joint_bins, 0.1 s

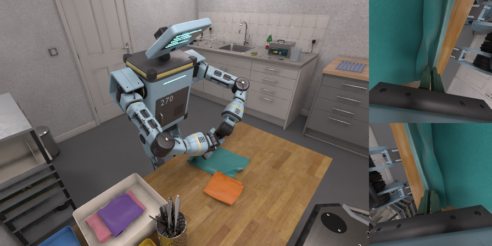R joints 71 9 -98 80 93 -86 -23, 270 -3 783, -57 -5 -82, 82 8 -57, 4. L joints 84 32 -118 100 103 -66 -23, 248 150 782, -59 -6 -81, -80 -9 59, 5. Torso joints 494. Base. Camera 917 -710 1651, -61 58 -54, 71 70 -4

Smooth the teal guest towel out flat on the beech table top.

129 130 127 136 121 133 134 45 130 129 126 135 118 133 137 23 128 128 128 128
